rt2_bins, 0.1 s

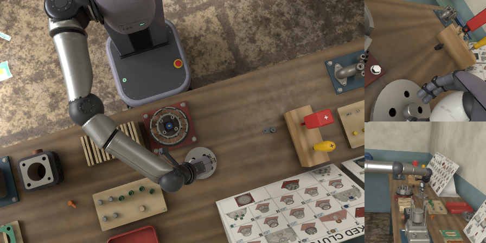R 578 69 45, 0 0 -100, -3 100 0, 30, tips 13 18 104, 20 61 106, 5 61 105, -8 34 55. Base. Camera 547 17 1122, -11 3 -99, 30 95 0

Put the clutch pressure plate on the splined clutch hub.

0 128 128 125 128 128 128 160 128 128 128 128 128 128 128 128 128 128 128 128 128 128 128
